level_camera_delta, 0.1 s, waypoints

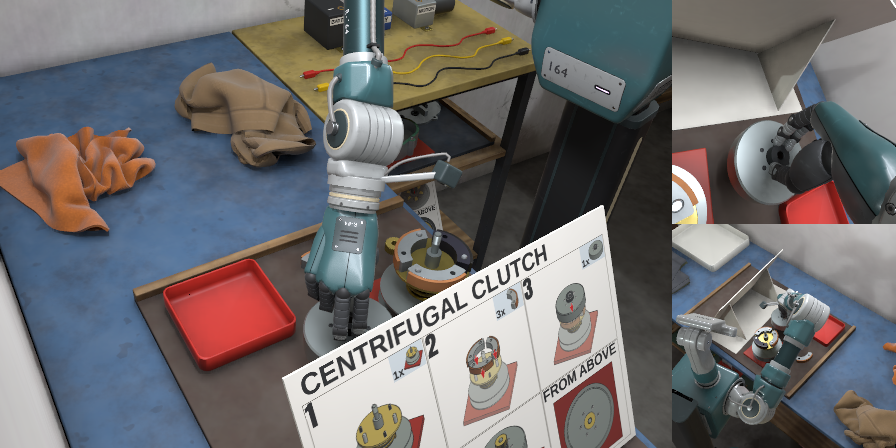R 58 630 550, 1 100 0, -15 0 -99, 21, tips 15 28 124, 24 62 125, 6 65 125, -10 42 56, -22 42 50. Base. Camera 743, 4 66 75, 100 -6 0

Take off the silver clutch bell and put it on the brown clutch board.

R500545499500504500486t502527490i498487495m500485493r501499500l501499501 B500500500
